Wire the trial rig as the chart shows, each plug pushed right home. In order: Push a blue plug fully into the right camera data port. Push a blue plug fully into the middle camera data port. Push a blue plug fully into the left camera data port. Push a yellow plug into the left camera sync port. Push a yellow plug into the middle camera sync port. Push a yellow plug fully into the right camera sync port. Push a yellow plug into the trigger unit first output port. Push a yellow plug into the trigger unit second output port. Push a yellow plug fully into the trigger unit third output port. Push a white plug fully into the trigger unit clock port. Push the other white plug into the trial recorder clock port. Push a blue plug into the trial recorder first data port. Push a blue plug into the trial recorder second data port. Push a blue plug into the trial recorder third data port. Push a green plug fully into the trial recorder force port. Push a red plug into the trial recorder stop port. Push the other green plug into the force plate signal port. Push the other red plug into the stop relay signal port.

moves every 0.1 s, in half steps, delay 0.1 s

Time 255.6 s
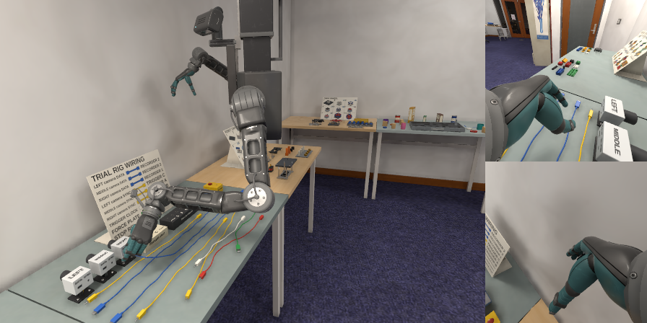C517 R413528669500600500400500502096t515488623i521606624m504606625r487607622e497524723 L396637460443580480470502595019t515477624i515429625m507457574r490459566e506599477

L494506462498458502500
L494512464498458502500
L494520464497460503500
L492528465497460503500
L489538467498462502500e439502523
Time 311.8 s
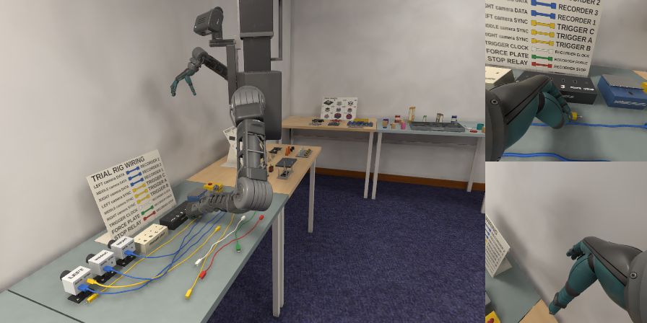C517 R413528669500600500400500502096t515488623i521606624m504606625r487607622e497524723 L438660571506576565599503487000t516464623i517449622m506457573r490460565e501589463

Li497483505
Li496480505
Li495477506
Li495474506
Li495472506
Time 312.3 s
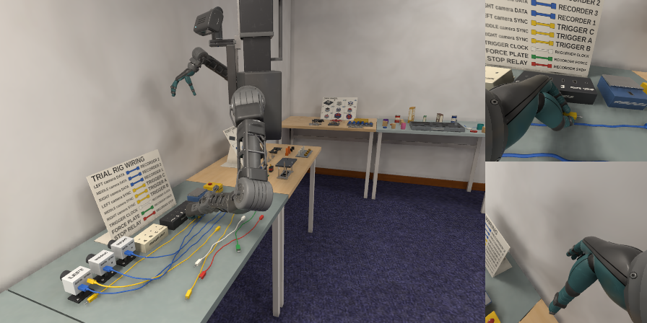C517 R413528669500600500400500502096t515488623i521606624m504606625r487607622e497524723 L438660571506576565599504487002t515470624i517448621m506456574r490460566e501590464

Li494470506
L502514500i494468506
L500508500i494466506
L500508498i494467504
L500494502i501506499
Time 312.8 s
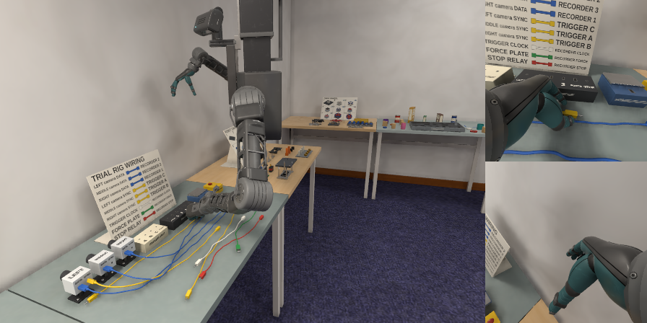C517 R413528669500600500400500502096t515488623i521606624m504606625r487607622e497524723 L439661571506576564599503487018t515470624i512417628m506456574r490460566e501590464

Li502519498
Li503520498
hold
L500500500t500503500i500501499
Li500498500
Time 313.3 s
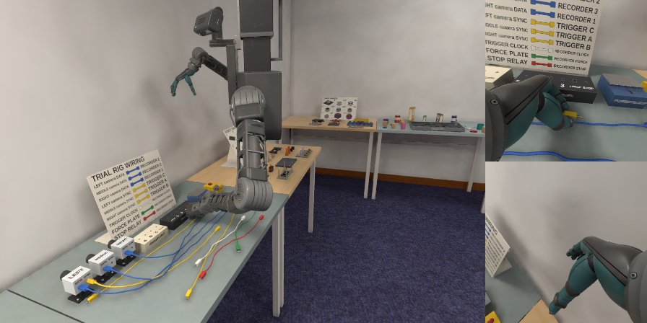C517 R413528669500600500400500502096t515488623i521606624m504606625r487607622e497524723 L439660571506576564599503487009t515470624i515436626m506457574r490460566e501590464

hold
Li500499500
L500496500
L500480498
L499462494
L497460477
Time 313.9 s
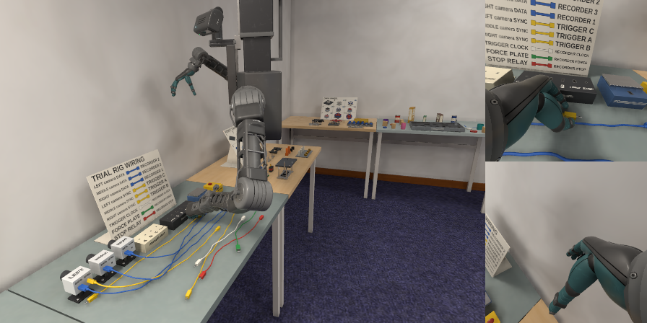C517 R413528669500600500400500502096t515488623i521606624m504606625r487607622e497524723 L439659571506576564599503487013t515473624i515434625m506456574r490460566e501589463

L495470460
L496480454
L497486458
L498494475
hold
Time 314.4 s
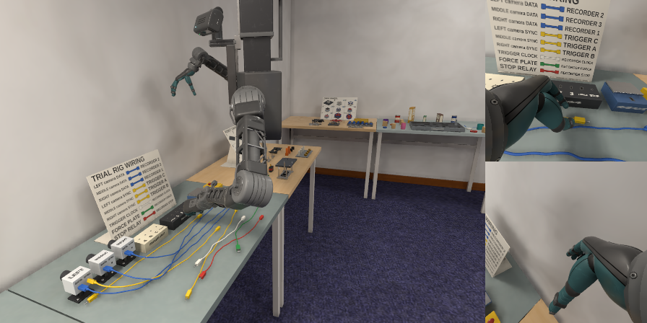C517 R413528669500600500400500502096t515488623i521606624m504606625r487607622e497524723 L438652562506576564599503488013t515473624i515434625m506456574r490460566e501581455

hold
hold
hold
L504494501498492500500t500502500i500498500e512504503
L507488504498484500500e529508509
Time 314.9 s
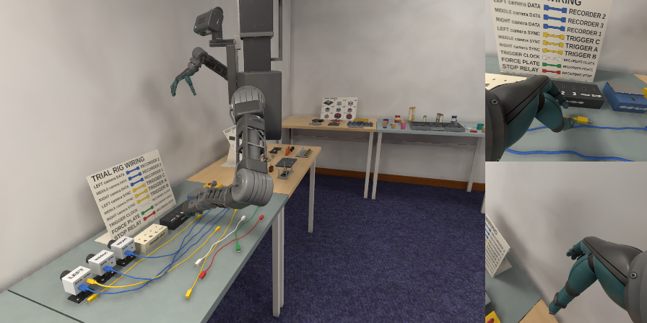C517 R413528669500600500400500502096t515488623i521606624m504606625r487607622e497524723 L438652561506576564599503488013t515473624i515434625m506456574r490460566e501580454

L515480506496474499500e548514515
L517478506496468499500
L517476506496464499500
L517476508496462499500
L519480508494460499500
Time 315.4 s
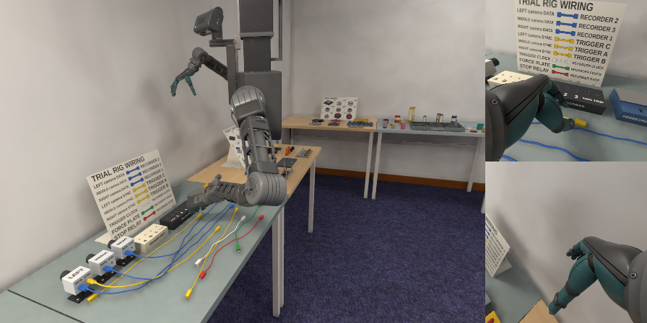C517 R413528669500600500400500502096t515488623i521606624m504606625r487607622e497524723 L440647562492578562599502510016t515475624i515432625m506456574r490460566e512584459

L523486509495460497500e565528556
L523492509495460497500e560528559
L522492511494462499500
L524494512494462499500
L524494512496460499500
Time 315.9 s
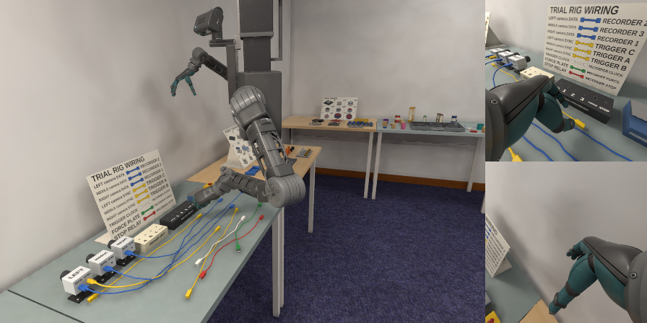C517 R413528669500600500400500502096t515488623i521606624m504606625r487607622e497524723 L444643563474581553590501543016t515475624i515432625m506456574r490460566e529591473

L522496511496460499500
L522496513495460497500
L520498513495462497500e535512580
L520502513495462497500e527510578
L514510509494462499500e518512576
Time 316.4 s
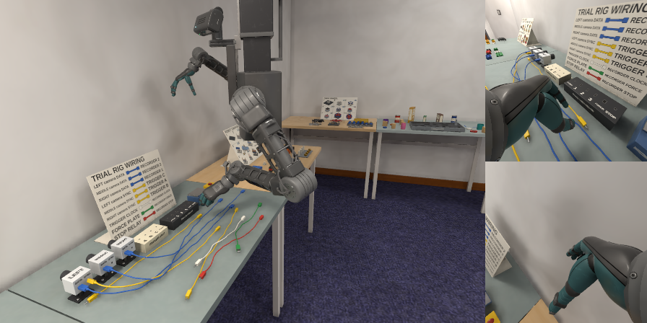C517 R413528669500600500400500502096t515488623i521606624m504606625r487607622e497524723 L449642566460583538570501571016t515475624i515432625m506456574r490460566e542594493

L509518512494462499500e499518567
L493534515496472499500e471528545
L478546517498486500500e462528532
L475546513500494498500e470520524
L482534508500498498500
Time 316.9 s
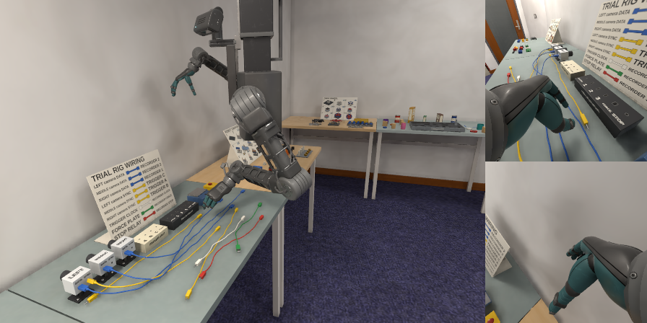C517 R413528669500600500400500502096t515488623i521606624m504606625r487607622e497524723 L449648569452585524549504587016t515475624i515432625m506456574r490460566e539599507

L491518504
hold
hold
hold
L488504506
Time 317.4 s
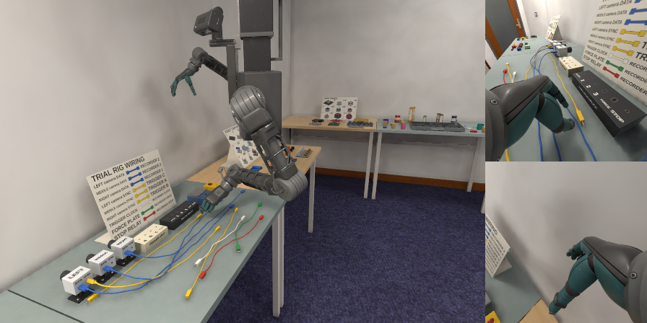C517 R413528669500600500400500502096t515488623i521606624m504606625r487607622e497524723 L446653570453585523548503587016t515475624i515432625m506456574r490460566e537601509

L475508511
L459512517e460520513
L455516518e443526508
L458524515e449522507
L471530512
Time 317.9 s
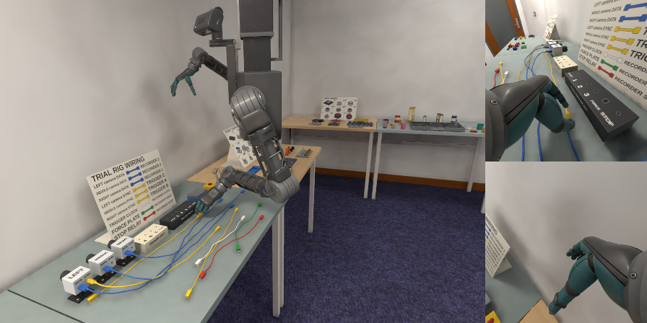C517 R413528669500600500400500502096t515488623i521606624m504606625r487607622e497524723 L438655573452585523549503587016t515475624i515432625m506456574r490460566e530604512

L484530507
L493524503
L505514497
L516504493
L523504489
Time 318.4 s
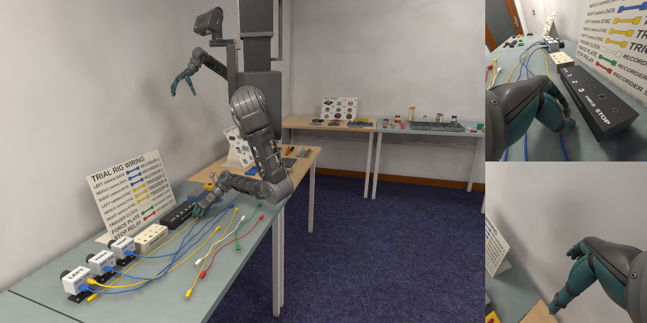C517 R413528669500600500400500502096t515488623i521606624m504606625r487607622e497524723 L436661574452585524549503587015t517474624i515432625m506456574r490460566e525606514

L526502485
L526502485t497500500
L523502487
L514502491t496501500
hold
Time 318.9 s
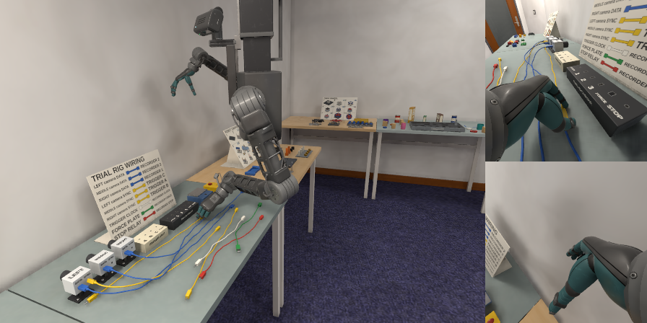C517 R413528669500600500400500502096t515488623i521606624m504606625r487607622e497524723 L441661572453585524549503587015t517474624i515432625m506456574r490460566e529605510

Lt495501500
hold
hold
L504488499500502500500t498497499i500503499
L504476499502506500500t499490498i501509498m500500498r500500498
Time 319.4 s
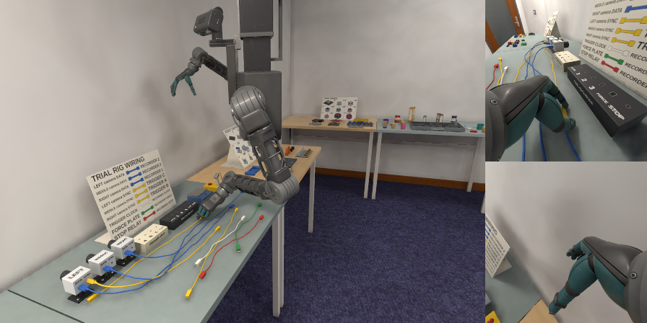C517 R413528669500600500400500502096t515488623i521606624m504606625r487607622e497524723 L441661571453585524549503587015t516474624i515432625m506456574r490460566e529604510

L501472496508514502500t502483496i502516496m500500497r500500497
L497480493516520504500t502481494i502518494m500500497r500500497e497490440
L496486491521526505500t500507502i499493502m500500502r500500501
L496490489524528503500m500500502
L496492489526530504500m500500502
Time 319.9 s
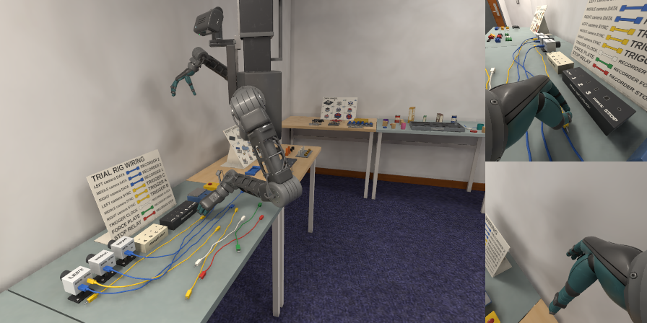C517 R413528669500600500400500502096t515488623i521606624m504606625r487607622e497524723 L441655571456580540562495578000t516464622i516442623m506456573r490460564e530602499

L496492491526530504500r500500501
L496494491526530504500t500502500
L496494491526530504500
L494496490526532504500e462468422
L494494490526532504500e457466429
